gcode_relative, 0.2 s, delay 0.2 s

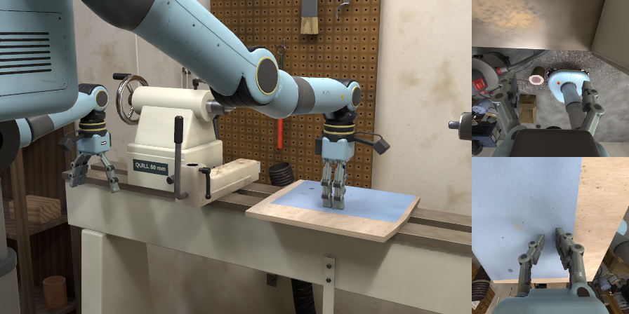R 616 -349 937, 0 0 -100, -100 -4 0, 21. L 502 241 909, 0 0 -100, 0 -100 0, 104. Camera -486 -761 1297, 84 50 -22, 51 -86 0

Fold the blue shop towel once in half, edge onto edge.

T1 G91 G1 X-19.2 Y0.4 Z-0.1 A0.3 B0.2 C-0.7 S21.1
